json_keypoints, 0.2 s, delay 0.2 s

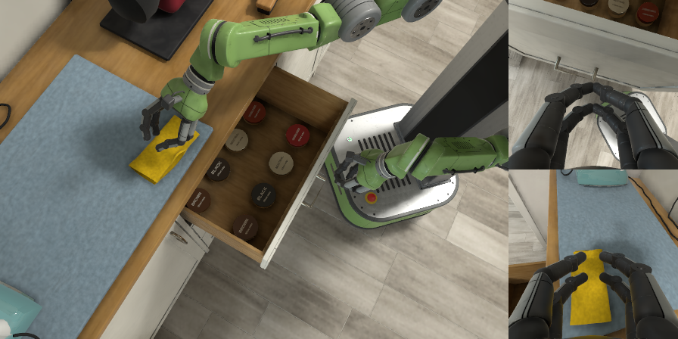R 798 -7 961, 69 32 -65, 56 -81 19, 18, tips 18 -17 147, 18 17 147, -18 17 146, -18 -17 147. L 381 135 773, 36 -21 -91, -50 -87 0, 0, tips 18 4 146, 18 -5 146, -18 -5 146, -18 5 146. Camera 693 360 1760, -9 -29 -95, -97 26 1
{"right": {"points": [714.9, -45.4, 1039.1, 787.3, 8.5, 957.8, 808.3, -22.1, 965.1], "thumb": [18.4, -17.1, 146.7], "index": [18.4, 16.8, 146.8], "middle": [-18.4, 17.1, 146.4], "ring": [-18.4, -16.7, 146.6]}, "left": {"points": [337.4, 160.7, 882.4, 375.9, 126.6, 773.5, 385.9, 143.9, 773.4], "thumb": [18.4, 4.3, 145.7], "index": [18.4, -4.9, 145.8], "middle": [-18.4, -4.6, 145.7], "ring": [-18.4, 4.6, 145.7]}}

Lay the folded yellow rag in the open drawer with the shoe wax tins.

{"right": {"points": [738.1, -63.5, 1043.2, 800.0, -4.9, 956.7, 819.3, -37.4, 956.8], "thumb": [18.4, -16.5, 146.7], "index": [18.4, 17.2, 147.0], "middle": [-18.4, 17.5, 146.3], "ring": [-18.4, -17.4, 146.0]}, "left": {"points": [337.4, 160.8, 882.4, 375.8, 126.7, 773.5, 385.8, 144.0, 773.4], "thumb": [18.4, -21.4, 129.2], "index": [18.4, 32.2, 119.2], "middle": [-18.4, 32.3, 119.2], "ring": [-18.4, -32.3, 119.2]}}
